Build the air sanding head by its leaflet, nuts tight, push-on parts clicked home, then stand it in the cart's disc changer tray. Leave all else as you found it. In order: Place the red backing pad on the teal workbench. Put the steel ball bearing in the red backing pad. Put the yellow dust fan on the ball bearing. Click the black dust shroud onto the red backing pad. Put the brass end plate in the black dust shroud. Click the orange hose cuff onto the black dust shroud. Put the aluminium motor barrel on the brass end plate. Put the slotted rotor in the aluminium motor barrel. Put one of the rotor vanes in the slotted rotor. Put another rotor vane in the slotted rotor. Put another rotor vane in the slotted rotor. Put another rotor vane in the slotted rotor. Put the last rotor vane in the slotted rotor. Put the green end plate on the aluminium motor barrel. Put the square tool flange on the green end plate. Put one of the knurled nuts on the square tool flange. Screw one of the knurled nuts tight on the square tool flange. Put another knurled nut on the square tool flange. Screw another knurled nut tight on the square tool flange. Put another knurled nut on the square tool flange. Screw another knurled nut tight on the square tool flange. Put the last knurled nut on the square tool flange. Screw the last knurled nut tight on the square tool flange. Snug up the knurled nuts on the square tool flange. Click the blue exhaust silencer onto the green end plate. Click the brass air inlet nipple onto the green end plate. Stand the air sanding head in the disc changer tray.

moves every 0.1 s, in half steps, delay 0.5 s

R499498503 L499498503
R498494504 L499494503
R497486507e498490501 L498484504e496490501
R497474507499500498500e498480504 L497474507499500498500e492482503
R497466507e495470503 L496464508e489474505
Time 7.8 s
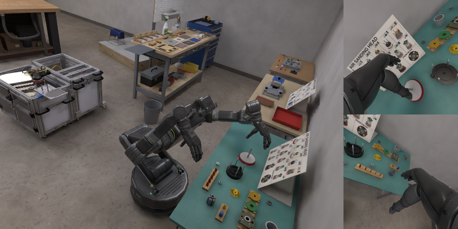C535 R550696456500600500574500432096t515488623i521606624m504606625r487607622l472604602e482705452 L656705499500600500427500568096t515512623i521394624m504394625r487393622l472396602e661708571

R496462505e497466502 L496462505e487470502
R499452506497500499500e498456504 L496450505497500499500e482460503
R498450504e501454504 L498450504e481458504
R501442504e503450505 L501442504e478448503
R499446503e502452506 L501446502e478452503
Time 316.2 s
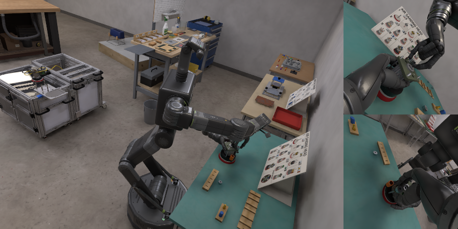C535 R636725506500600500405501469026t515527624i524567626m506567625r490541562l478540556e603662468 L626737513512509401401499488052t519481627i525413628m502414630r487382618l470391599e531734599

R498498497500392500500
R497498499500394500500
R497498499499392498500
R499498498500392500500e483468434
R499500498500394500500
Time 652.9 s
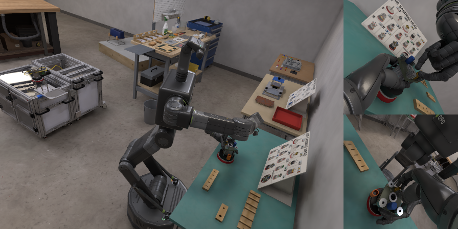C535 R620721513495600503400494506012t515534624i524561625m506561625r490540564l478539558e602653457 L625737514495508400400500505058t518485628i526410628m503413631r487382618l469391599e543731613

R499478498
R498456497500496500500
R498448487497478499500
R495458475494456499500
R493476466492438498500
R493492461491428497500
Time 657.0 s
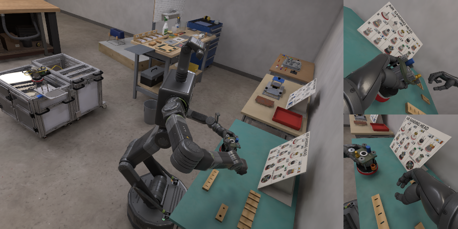C535 R612718456491591541598500522020t515529624i524564625m506565625r490540566l478539559e532644394 L625725514495509401400500505058t511484627i527410628m502413630r487382618l469388597e543731612

hold
L499496503
hold
hold
hold
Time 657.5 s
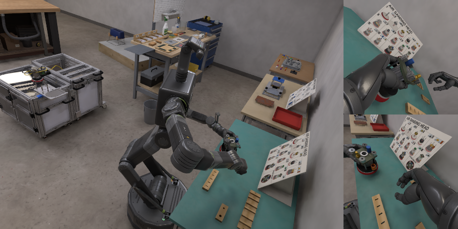C535 R612718456491590542598500522020t515529624i524564625m506565625r490540566l478539559e532644394 L625725514495509401400500505058t511484627i526409628m502413630r487382618l469390598e543731612

hold
B500500501
B498502506
B494506514
L499494506 B490510524
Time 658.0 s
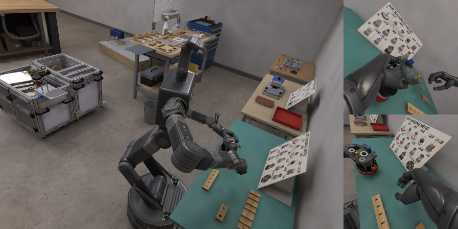C535 R612718456491591541598500522020t515529624i524564625m506565625r490540566l478539559e532644394 L625725514495509401400500505058t511484627i526408628m502413630r487382618l469390598e543731612

B487513534
B483517543
B479520552
B476523560
B474525565
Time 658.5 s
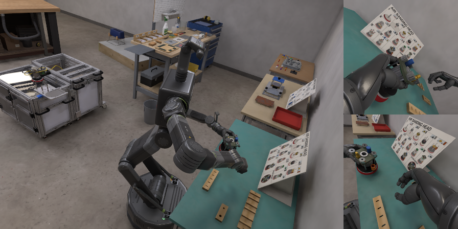C535 R614718460489590541597500525020t515529624i524564625m506565625r490540566l478539559e534644395 L624725518497509400400500503059t511484627i526408628m502413631r487382618l469389598e540731614

B471527571
B469528576
B468529579
B467530580
B467530581
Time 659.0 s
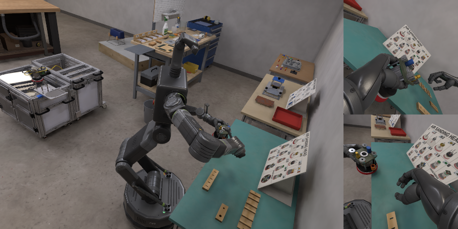C535 R616718489482590539591500542020t515529624i524564625m506565625r490540566l478539559e549643409 L616725548516509402401500484059t511484627i526407628m502413631r487382618l469389598e518731625

B467530581
B468529579
B469529577
B471526571
B473525566
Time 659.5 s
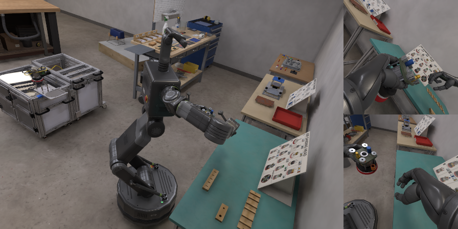C535 R610718533472590532575500567020t515529624i524564625m506565625r490540566l478539559e568644436 L592725590544509410410500456059t511484627i526407628m502413631r487382618l469389598e477731635

B475523561
B479520552
B482517545
B486514536
B490510527
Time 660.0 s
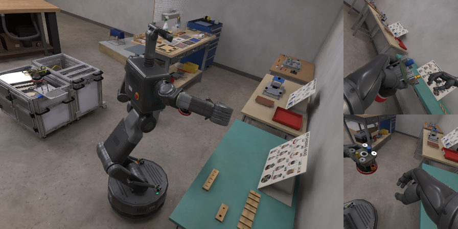C535 R591718573464591522553500585020t515529624i524564625m506565625r490540566l478539559e579644469 L558725622567509426426500433059t511484627i526407628m502413631r487382618l469389598e435731633

B494507517
B498503508
B501503506
B504507513
B506514524
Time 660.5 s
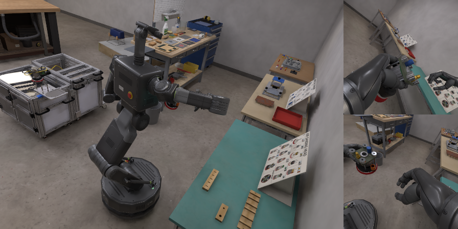C535 R574718594461591516537500593020t515529624i524564625m506565625r490540566l478539559e580644491 L533725637579509439439500421059t511484627i526408628m502413631r487382618l469389598e408731625

B509521535
B511527545
B513531552
B514535560
B516539567
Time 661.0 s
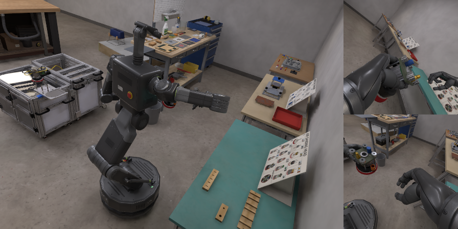C535 R572718600460590514533500595020t515529624i524564625m506565625r490540566l478539559e581644498 L529724641582509443443500418059t512484628i526408628m503413631r487382618l469389598e403731624

B517543573
B518546577
B518547580
B518548581
B518548581
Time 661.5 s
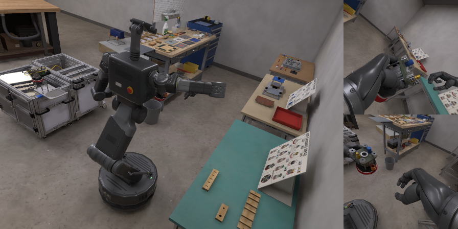C535 R556718636458591506514500599020t515529624i524564625m506565625r490540566l478539559e585643534 L506725669591509460460500409059t512484628i525408628m503413631r487382618l469389598e387731627

Ll500502502 B518546578
Ll501505504 B517544574
Li501517501l500505504 B516541569
Lt506466495l501505504 B515538565
Lm500516498 B513533557
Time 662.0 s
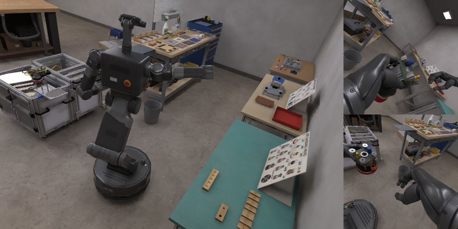C535 R520718683458590493485500599020t515529624i524564625m506565625r490540566l478539559e578643593 L463725700599509488488500401059t512484628i525408628m503413631r487382618l469389598e361731625

Lt504466495l502503502 B511528549
B510523539
B508517529
B505511519
B502504509
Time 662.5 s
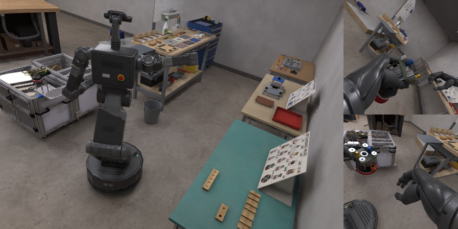C535 R477718714461591483459500591020t515529624i524564625m506565625r490540566l478539559e556644643 L417725715599509514514500401059t514485628i526407628m503414631r487382618l469391599e339731616

B503501506
B508501512
B514503523
B521505534
B527508545
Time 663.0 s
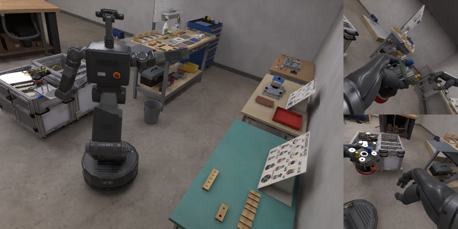C535 R455718725464591478449500586020t515529624i524564625m506565625r490540566l478539559e540644666 L396725718596509525526500403059t514485628i526407628m502414631r487382618l469390599e329731610

B532509553
B536510560
B541511567
B543513572
B546514576
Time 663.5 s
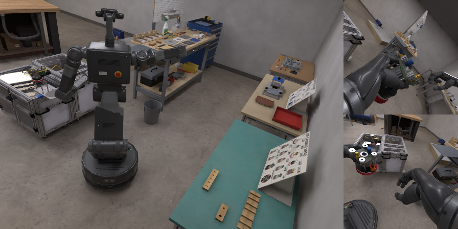C535 R446718734465591476442500582020t515529624i524564625m506565625r490540566l478539559e535644681 L387724723594509533534500406059t514485628i526407628m502414631r487382618l469391599e328731610

B547514578
B548514580
B548514580
B547514579
B544513574
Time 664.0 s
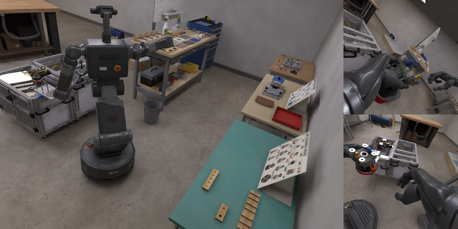C535 R408718759472590468424500565020t515529624i524564625m506565625r490540566l478539559e510644727 L354725734583509555555500417059t514485628i526408628m502414631r487382618l470391599e325731610

B543513571
B539511565
B535510559
B530508549
B525507541
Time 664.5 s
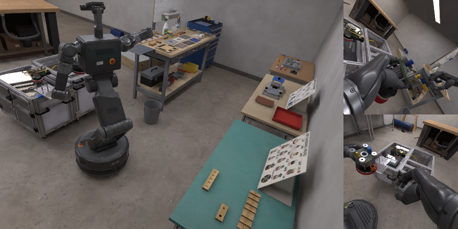C535 R356718777483590461408500540020t515529624i524564625m506565625r490540566l478539559e463643775 L312725737563509577577500437059t514485628i526408628m502414631r487382618l470391599e321731609

B519505532
B513503522
B507501510
hold
hold
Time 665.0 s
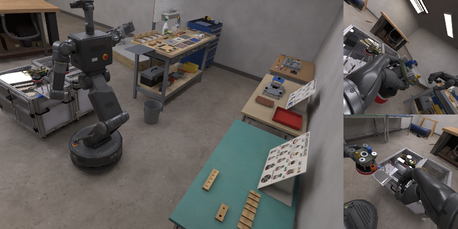C535 R315718779492590458402500518020t515529624i524564625m506565625r490540566l478539559e417644802 L281725730544509589589500455059t514485628i526408628m502414631r487382618l470391599e318731608

hold
hold
hold
L499498498
R499508498e508530502 L499504498e496508498
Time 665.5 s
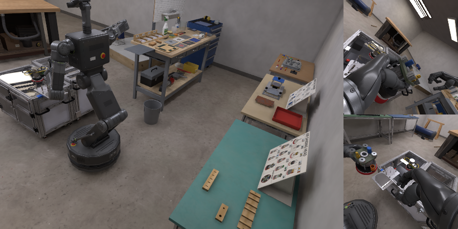C535 R305718778495591458401500513020t515529624i524564625m506565625r490540566l478539559e403644808 L274725728540509591592500460059t514485628i526408628m502414631r487382618l470391599e317731607

R501522497e516564501 L501518497e491520494
R502538499e517582500 L501534497e488534494
R499546498e513584501 L501546497e486538490
R499552498e508580502 L498550497500500500500e482538491
R499548498e506570501 L498546497e488540494
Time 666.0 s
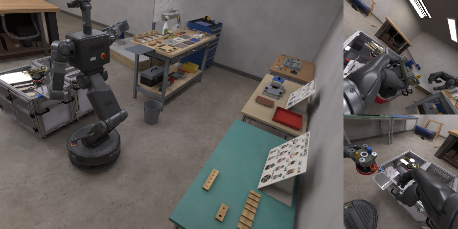C535 R305718778494591458401500513020t515529624i524564625m506565625r490540566l478539559e403644808 L274725728540509591592500460059t514485628i526408628m502414631r487382618l470391599e317731607

R499544498500500500500e506564501 L499540498e493542497
R501540497e506562501 L499538498500500500500e496542498
R501542497e503558501 L499538498e494540499
R499538498e503554501 L499534498e497540499
R499538498e503554501 L499534498e496540498
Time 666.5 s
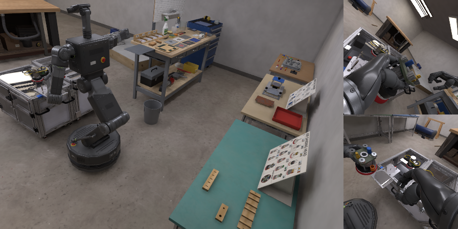C535 R306730778495591458401500513020t515529624i524564625m506565625r490540566l478539559e406663809 L274737728540509591592500460059t514485628i526408628m502414631r487382618l470391599e313739605

R499536498e503554501 L499532498e497542499
R501532497e506556501 L499530498e500544500
R501522497e507552500 L499522498e508544504
Re506534498 Le503526501
L501494497501500502500
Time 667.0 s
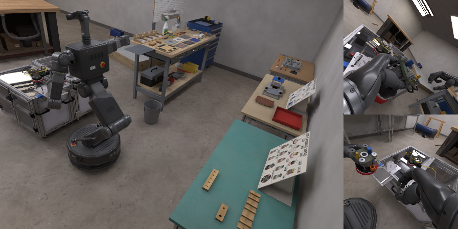C535 R305742778494591458401500513020t515529624i524564625m506565625r490540566l478539559e407679809 L274749728540509591592500460059t513485628i526408628m502414631r487382618l470391599e311750604

hold
hold
hold
hold
hold
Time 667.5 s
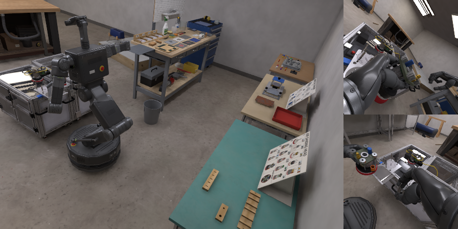C535 R306748778494591458401500513020t515529624i524564625m506565625r490540566l478539559e408692809 L274755728540509591592500460059t513485628i526408628m502414631r487382618l470391599e311760604

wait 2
L486500500505490497500
L466504504513478494500
L445510509519466492500
L430514512524456488500
L429522513526452489500
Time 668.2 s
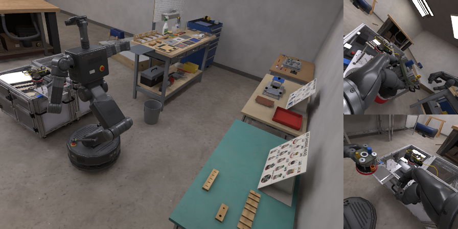C535 R306748778495590458401500513020t515529624i524564625m506565625r490540566l478539559e408692809 L274755728540509591592500460059t513485628i526408628m502414631r487382618l470391599e310759604

L436528513527454493500
L456542511518466497500
R499498498 L473556507509480499500
L488562504504492499500
L496556501
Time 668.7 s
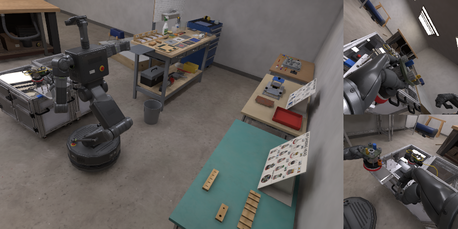C535 R306748778495591458401500513020t515529624i524564625m506565625r490540566l478539559e408692809 L261757730513492599599497486059t514485628i526408628m502414631r487382618l470391599e318763612

L499556498
L498556497
L498548497
L501538497
L502520499
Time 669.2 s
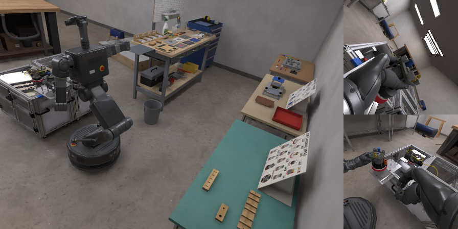C535 R305748778495590458401500513020t515529624i524564625m506565625r490540566l478539559e408692809 L251771732492480598600495508059t513485628i526408628m502414631r487382618l470391599e314765621

hold
hold
hold
hold
hold
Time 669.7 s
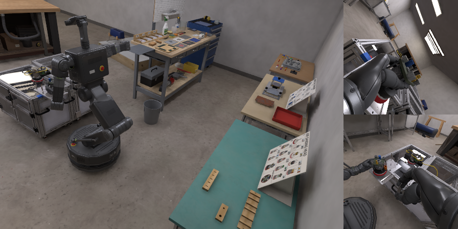C535 R305748778495590458401500513020t515529624i524564625m506565625r490540566l478539559e408692809 L251785732492481598600495507059t513486628i525408628m502414631r487382618l470391599e307765623

hold
L496504501
L493512500
L491516501
L491514501
L494512502
L497510499
L499510498
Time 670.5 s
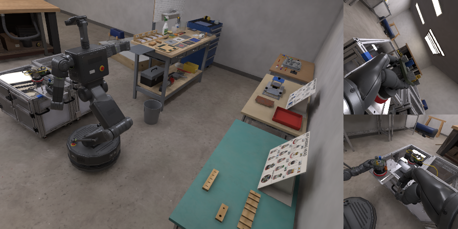C535 R306748778495590458401500513020t515529624i524564625m506565625r490540566l478539559e408692809 L251786732492481598600495507059t514486628i525408628m502414631r487382618l470391599e307765623

L499508498
L500502500
hold
hold
hold
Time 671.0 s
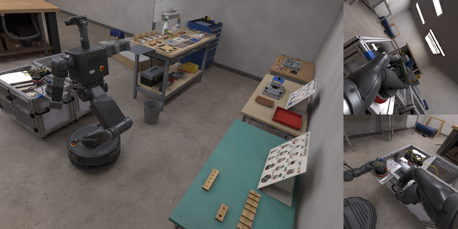C535 R305748778495590458401500513020t515529624i524564625m506565625r490540566l478539559e408692809 L249791732492481598600495507059t514486628i525408628m502414631r487382618l470391599e304765626

L499500498
hold
hold
L501504497
L501506497
L501506497
L501506497
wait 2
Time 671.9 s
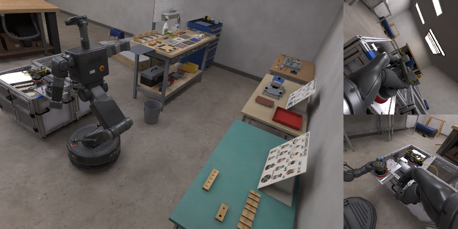C535 R306748778495590458401500513020t515529624i524564625m506565625r490540566l478539559e408692809 L249792732492481598600496508059t515486628i526408628m502414631r487382618l471391599e303765627

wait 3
Lt498511499i501494499m502492497l495497498
Lt497518497i501492498m502488498l494496497
Lt496523495i501490498m501487498l493497497
L501504497t498514496i500493498m500485498l495497497
Lt500498501i500498500m500487497l498496496
Lt501490503i500499500m500487496l501495496
L500500500t502489503l505495495
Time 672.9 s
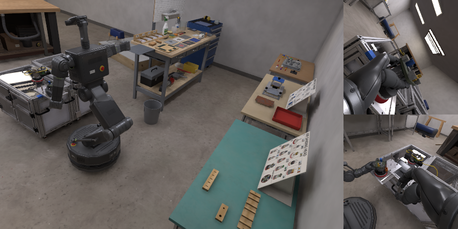C535 R306748778495590458401500513020t515529624i524564625m506565625r490540566l478539559e408692809 L249793732492481598600496508065t516489628i528405627m503412629r487382618l470389598e303765627

Lt501496501i499497499l504500500
Lt499508498i497493497l502504503
Lt498514496i496492497l499504503
Lt498514496i496494498
Lt499510497i497497499
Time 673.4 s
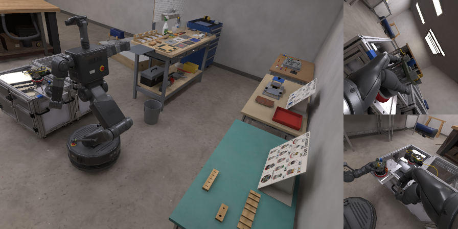C535 R306748778495590458401500513020t515529624i524564625m506565625r490540566l479539559e408692809 L249794732492481598600496507090t514499626i528398626m504389625r487382618l467386595e303765627

L499498496t499506498
L500496478t500504499
L499494460
L499494442i499499500
L500494434
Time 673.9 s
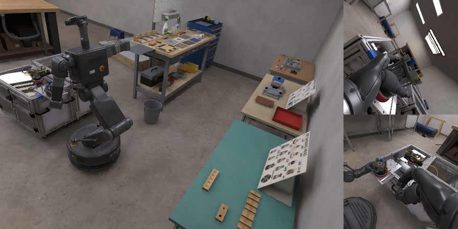C535 R306748778495590458401500513020t515529624i524564625m506565625r490540566l479539559e408692809 L249794732492481598600495507096t513510623i524389622m504387624r487382618l469389598e303765627

L502492433
L500488434
L501472438
L503454442
L506436452
